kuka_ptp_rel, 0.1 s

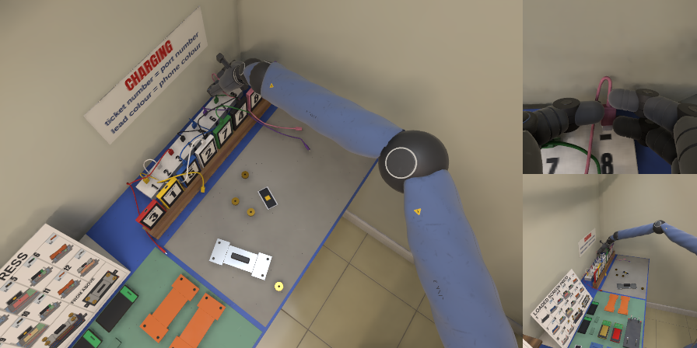R joints -1 103 -47 50 -20 17 -143, 421 -1348 885, 35 -53 -77, -80 -60 5, 6, tips 0 -17 159, 15 8 162, -15 14 160. Torso joints 596. Base. Camera 427 -610 1880, -8 -35 -94, -98 19 1

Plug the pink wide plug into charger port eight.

GRIP(0.0)
